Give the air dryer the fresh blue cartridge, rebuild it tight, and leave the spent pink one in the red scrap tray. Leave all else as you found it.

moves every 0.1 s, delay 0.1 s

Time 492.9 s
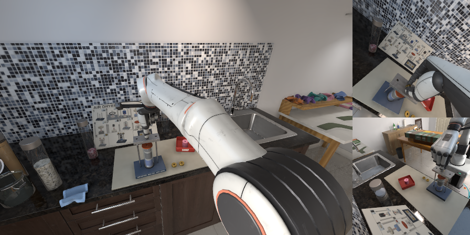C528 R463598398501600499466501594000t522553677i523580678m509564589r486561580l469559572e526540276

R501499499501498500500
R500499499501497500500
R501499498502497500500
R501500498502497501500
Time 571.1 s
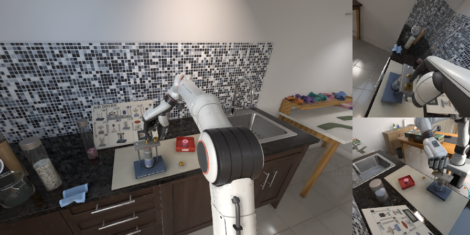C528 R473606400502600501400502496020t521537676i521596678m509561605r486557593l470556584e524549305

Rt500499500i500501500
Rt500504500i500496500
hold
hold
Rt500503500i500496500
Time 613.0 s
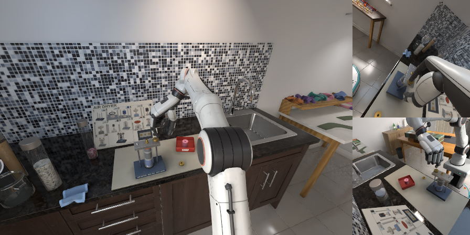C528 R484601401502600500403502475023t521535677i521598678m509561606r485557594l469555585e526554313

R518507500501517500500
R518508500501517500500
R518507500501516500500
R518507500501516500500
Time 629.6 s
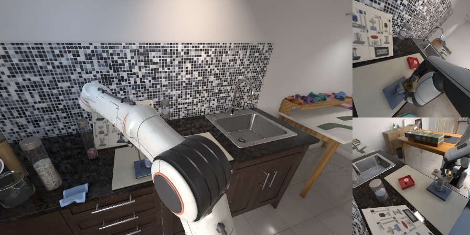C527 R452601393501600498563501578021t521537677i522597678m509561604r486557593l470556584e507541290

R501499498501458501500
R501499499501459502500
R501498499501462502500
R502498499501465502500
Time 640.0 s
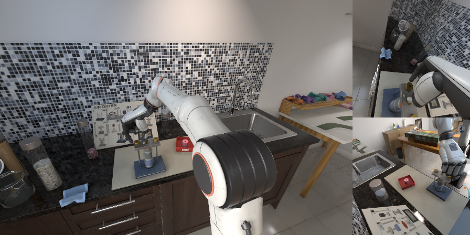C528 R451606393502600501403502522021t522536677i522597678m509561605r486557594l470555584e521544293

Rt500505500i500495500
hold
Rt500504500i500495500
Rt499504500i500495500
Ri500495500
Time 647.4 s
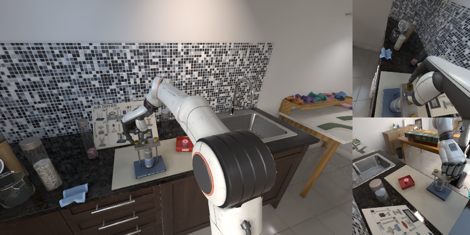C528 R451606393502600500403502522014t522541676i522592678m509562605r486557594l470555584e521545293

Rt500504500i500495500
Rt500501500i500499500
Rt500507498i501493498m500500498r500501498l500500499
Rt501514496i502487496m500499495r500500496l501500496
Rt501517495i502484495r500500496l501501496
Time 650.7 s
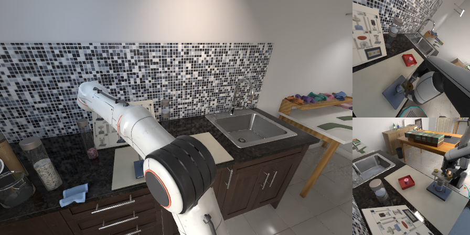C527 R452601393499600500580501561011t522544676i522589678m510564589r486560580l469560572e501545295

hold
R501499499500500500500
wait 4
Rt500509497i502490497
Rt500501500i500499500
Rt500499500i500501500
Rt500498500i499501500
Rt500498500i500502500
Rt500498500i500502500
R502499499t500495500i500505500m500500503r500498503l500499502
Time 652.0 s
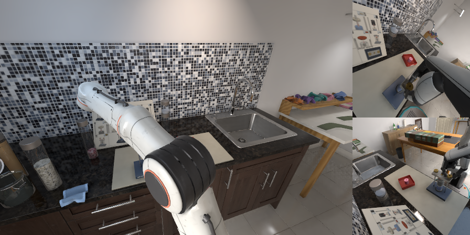C528 R452606394499600500580501560015t522541677i522592678m510564589r486560580l469560572e501550296

Rm499498510r500499505l501497507
Rm499499507r500499505l501498505
Rm500496507r500498509l501498508
R502499499500497500500m500498506r500498507l501499506
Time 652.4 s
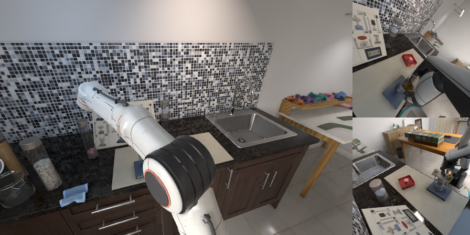C528 R452606394499600500580501560021t522537676i522597679m509562597r486558586l469557578e501550296

R502499499499493500500r500499507
R502499499499486500500r500500503l500500502
R502498498500477500500m500501503r500500502l500500502
R502498498501469501500
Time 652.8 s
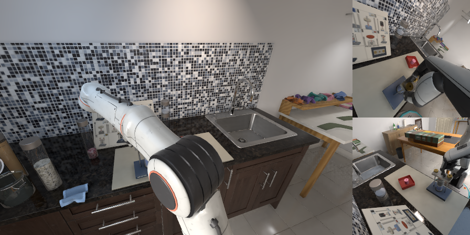C527 R452602393500600498568501573020t522537676i522597679m509560602r486557593l470556583e504544293

R502498499500463501500
R502498499500459501500m500502502
R501498499501458502500
R501498498501460503500
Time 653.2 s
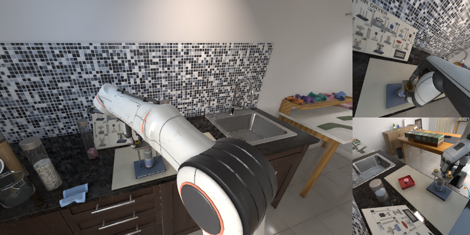C528 R452607394502600497509503600021t522537676i522597678m509562605r486557594l470556585e518542281

R502498498501465502500
R502498499501468502500
R501498500501470502500
R502498500501472502500
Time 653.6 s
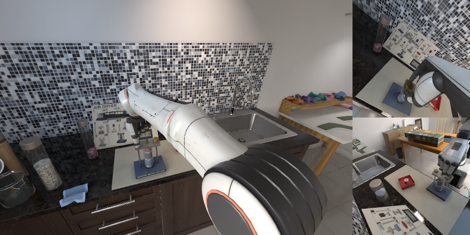C528 R451606394503600498464503593021t522537676i522597678m509562605r486557594l470556585e523541278

R502498500500473502500
R501498500500473502500
R501499500500472502500
R501499499500472502500
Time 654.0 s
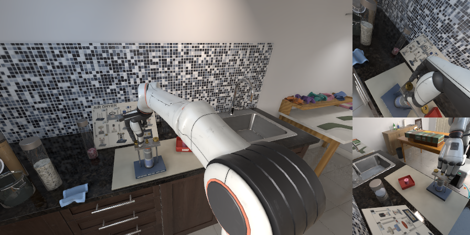C528 R451606393503600500425502566021t522537676i522597678m509562605r486557594l470556585e524541281

R501499499499471501500
R501499499499470501500
R501500500499475501500
R500499499499484501500
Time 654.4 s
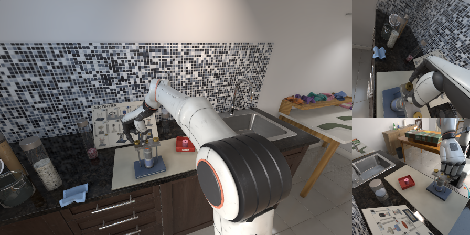C528 R451606393502600501406502533021t522537676i522597678m509562605r486557594l470556585e522543288

R500499499499492501500
hold
R501499499499500500500
hold
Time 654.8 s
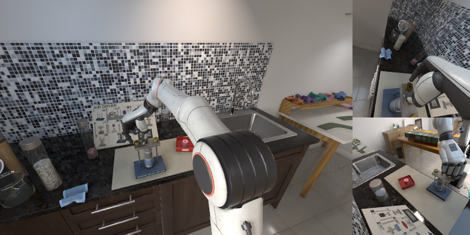C528 R451606393501600501403501523021t522537676i522597678m509562605r486557594l470556585e521544293

Rt500501500i500497499
Rt500505500i500493499
Ri500494500
hold
Rt500504500i500496500
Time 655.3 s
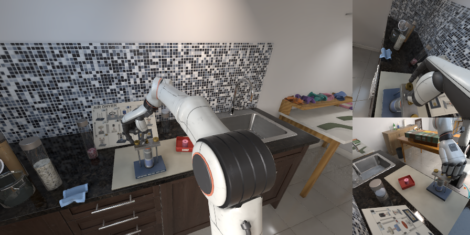C528 R451606393502600500403502523014t522541677i522591678m509562605r486557594l470556585e521545293

Rt499499500i500494500
hold
R501499499500503500500t500505499i501495499m499500499l501500499
R502499500500507500500t501512497i502489496m500500496r500501496l501500496
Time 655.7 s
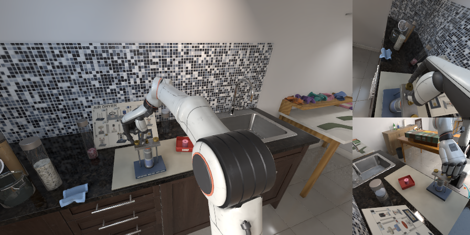C528 R451606393502600500403502525013t521540677i522588679m509562605r486557594l470556585e521544293

R502499499500514500500t502518495i503484494m500499495r500500496
R502499499500522500500i502483494m500500495r500500496l501500496
R502499499501527500500t501517496i502483495m500500495r500500496l501501496
R502498499501529500500m500500496r500500496
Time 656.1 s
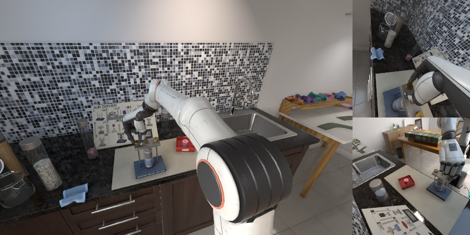C528 R451606393501600498415502553011t521543676i522588678m509562600r486557589l471556580e523542285

R502498499501529500500t502516496m500500496r500501496l500501497
R501499500502528499500m500500496r500501496l500500497
R501499500502527499500
R501499499501527499500i503482494m500500496r500501496l500501497
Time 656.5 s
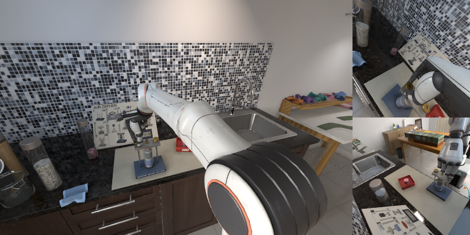C528 R451606394501600498441502581011t522543676i522588678m509563595r486558584l470557576e524541279

R502499499501527499500m500500496l500501497
R502499499501528499500
R501499499500531499500i503483495m500501497r499502498l500501498
R501499499500533499500
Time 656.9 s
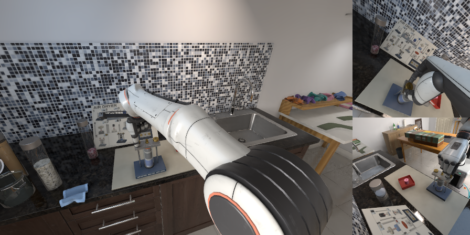C528 R451606394500600498486502599011t522543676i522588678m509563591r486559581l469558573e523541277

R501499499500535498500
R501499499500536498500
R501499499500537499500
R501499499500537499500
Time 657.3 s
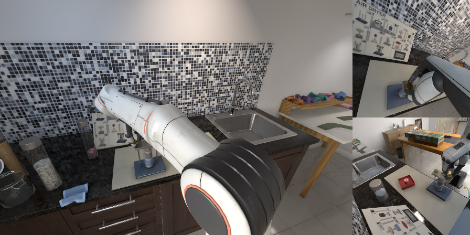C528 R452606394498600499540502592011t522543676i523588678m509564589r486560580l469559572e514543284

R501499500499533498500
R501499500498528498500
R501499499499521499500
R501499499499514499500
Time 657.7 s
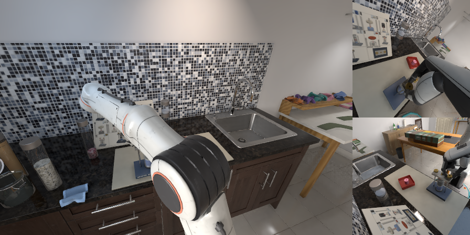C527 R452601393499600499573501569011t521543676i523588678m509564589r486560580l469559572e505543291

R501499499499507499500
hold
hold
Rt502514496i501485495r500501499
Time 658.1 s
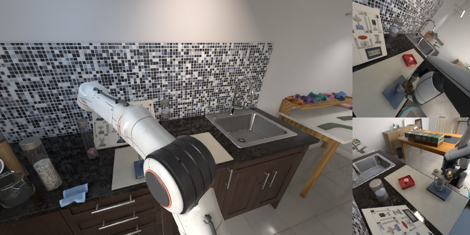C528 R452606394499600499579501561011t521543676i523588678m509564589r486560580l469559572e501550296

Rt501506499i500494499
Rt500499500i500501500r500499500
Rr500499500
Rt500498500i501501500
Rt500498500i500502500
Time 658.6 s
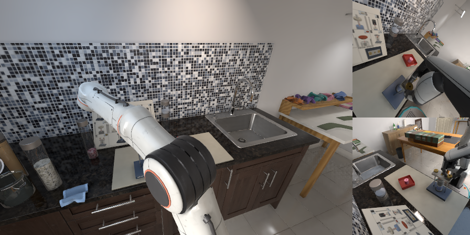C528 R452606394500600499579501562014t521541677i523591679m509564589r486560580l469559572e501550296

Rt500495500i500504500m500500501r500500501l500500501
Ri499506499m500500503r500500505l500499504
Ri499504499m500497510r500499505l500498504
Rm499498512r500498510l501497508
Rm499499510l501499505
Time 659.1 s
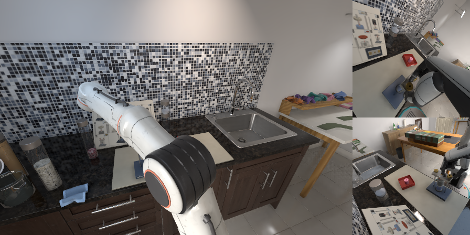C527 R452601393500600499579501562020t521537677i522596678m509561596r486559584l469557576e501545295

R502499499500497500500m500499504r500499506l501500505
R502499499500492500500m500500503r500500503l501500502
R502498499500483501500m500501503r500500503l500500502
R502498499500473501500m500501502l500500502
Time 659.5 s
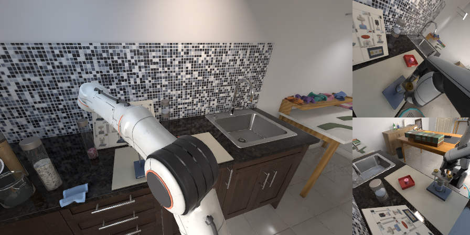C527 R452602393500600498573501569020t521537677i522597678m509560603r486557592l470556582e504543292

R502498499500465501500m500501502l500500502
R501498498501461501500
R501498498501459501500l501499501
R502498498501458502500
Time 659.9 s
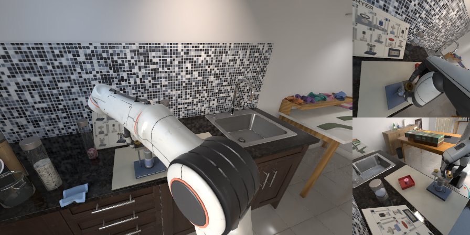C528 R452607394501600497535502594021t521537677i522597678m509561605r486557594l469556584e514543285

R502497499501462502500
R502497499501467502500
R502498499501470502500
R502499499501471502500
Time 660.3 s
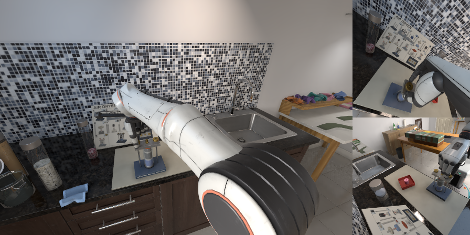C528 R451607394503600498471503596021t521537677i522597678m509562605r486557594l470555584e523541277

R502498499500472502500
R502499500500473502500
R501499500500472502500
R501499500500472502500
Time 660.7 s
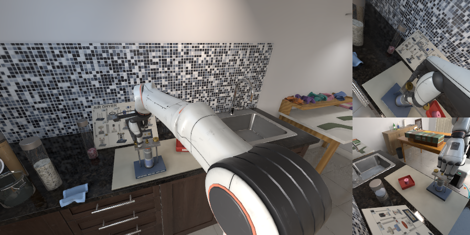C528 R451606393503600499438502578021t521537677i522597678m509562605r486557594l470555584e524541279

R501498500499472501500
R501499499499471501500
R501499499499471501500
R501499500499478501500
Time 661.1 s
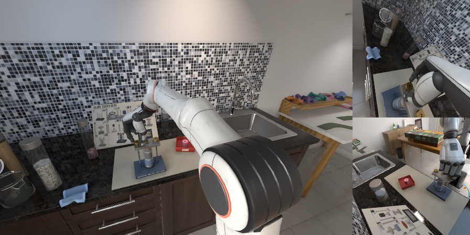C528 R451606393502600501408502539021t521537677i522597678m509562605r486557594l470555584e522543289

R501499500499487501500
R501499499499494501500
hold
hold
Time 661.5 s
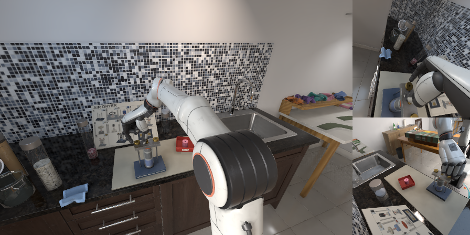C528 R451606393502600501403501523021t521537677i522597678m509562605r486557594l470555584e521544293

Ri499501500
Rt500505500i499496500
hold
Ri500496500
Rt500504500i500495500
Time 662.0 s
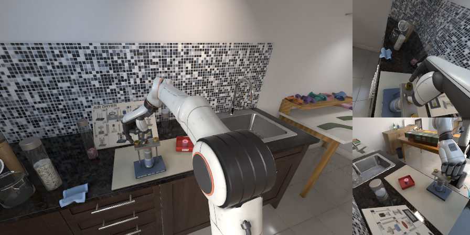C528 R451606393501600500403501523016t521541677i521594678m509562605r486557594l470555584e521545293

Rt500504500
Ri500495500
Rt500499500i500495500
Rt501504499i501495499m500500499r500500499
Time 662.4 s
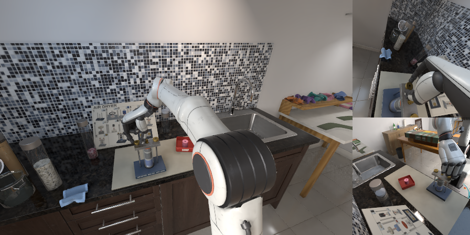C528 R451606393501600500403501523012t521542677i521590679m509562605r486557594l470555584e521545293

Rt501511497i502489497m500500496r500500496l500501497
Rt502518495i503484495m500499495l501500496
R501499499500503500500m500500495r500500496l501501496
R501499498500506500500t501518495i502484495m500500495r500500496l501501496
R501499498500513500500m500500495r500500496
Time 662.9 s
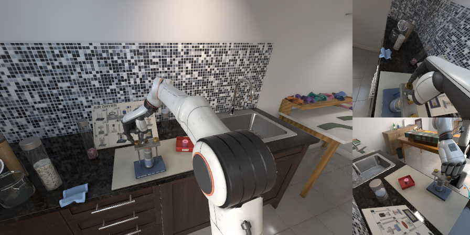C528 R451606393501600500403501526010t521544676i522589678m509561600r486557589l471556580e521544292

R501499499500521500500t503518495m500500496r500501496l500501497
R501499499500527500500m500500496r500501496l500501497
R501499499501529499500m500500496r500501496l500501497
R501499499501529499500
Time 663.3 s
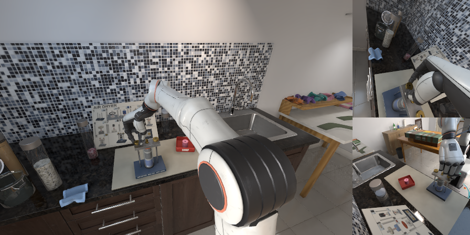C528 R451606393501600498417502556010t520544676i522589678m509562595r486558584l470558576e523542283

R501499499501528500500m500501496r499501496l500501497
R501499499502527500500
R501499499501527499500
R501499500501527499500m500501498r500502499l500501499
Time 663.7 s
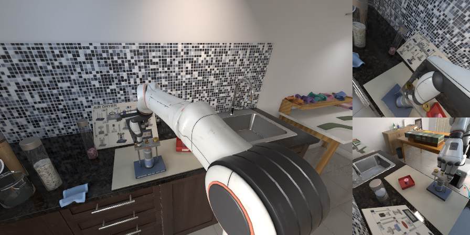C528 R451606394500600498444502583010t521544676i522589678m510563591r486559581l469559573e524541278

R500499500501528499500
R500499499501531498500
R500499500500533498500
R501499500500535499500
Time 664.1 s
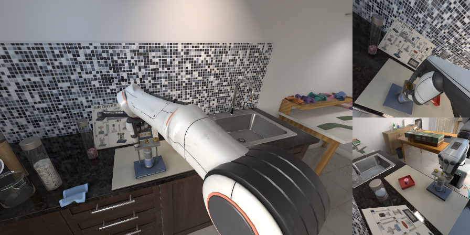C528 R451606394500600498491502600010t521545676i522589678m510564589r486560580l469560572e521541278

R501499500500536499500
R501499500500536498500
R501500500500536498500
R500499500499534498500
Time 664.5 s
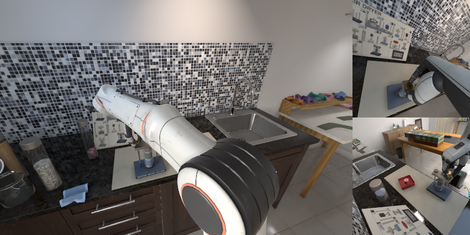C528 R452606394499600499545502589010t521544676i522589678m510564589r486560580l469560572e511544286

R501499500499530499500
R501500500499522499500
R501499500499515499500
R501499500499508499500
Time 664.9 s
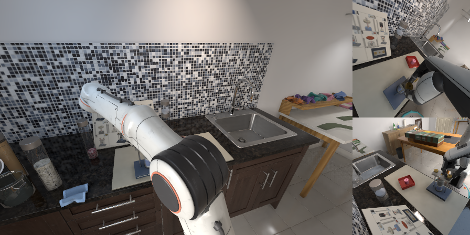C527 R452601393498600500574502567010t521544676i522589678m510564589r486560580l469560572e504543292

hold
hold
Rt503511497i502489497
Rt500503499i500497499
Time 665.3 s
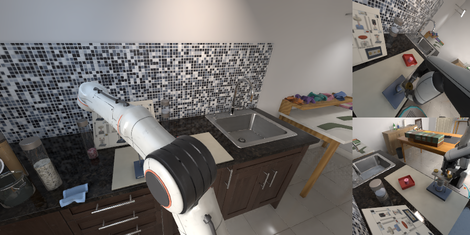C528 R452606394499600499579501561011t520544676i522589678m510564589r486560580l469560572e501550296

Rt500499500i500501500
Rt500499500i500501500
Rt500498500i500502500
Rt500498500i500502500
Rt501494500i500505500m500500503r500499502l500499502
Rt501495500m500498510r500496505l501497507
Rm500499507r500498508l500498505
